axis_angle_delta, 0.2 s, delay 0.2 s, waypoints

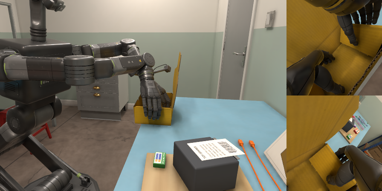R 579 35 47, 0 0 -100, 55 -84 0, 54, tips 14 12 124, 21 81 125, 4 82 125, -13 80 122, -28 81 109. L 548 171 17, 0 -10 -99, -98 19 -2, 85, tips 15 4 124, 21 -96 126, 4 -95 124, -13 -97 121, -27 -96 107. Base. Camera 797 -708 356, -32 90 -29, 94 34 0

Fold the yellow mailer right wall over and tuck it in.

right position: 0.9 -1.0 -0.8; rotation: -0.99 -0.11 0.00 0.2; gripper: 3.8; thumb: 0.1 1.1 -0.1; index: 0.0 -0.7 0.0; middle: 0.0 -0.6 0.0; ring: 0.0 -0.7 0.0; little: 0.0 -0.7 0.0
left position: -0.4 0.1 -1.6; rotation: -0.04 1.00 -0.04 1.4; gripper: 8.2; thumb: 0.0 -0.3 0.0; index: 0.0 0.1 0.0; middle: 0.0 -0.1 0.2; ring: 0.0 0.0 0.0; little: 0.0 -0.1 0.0
base: 0.0 0.0 0.0
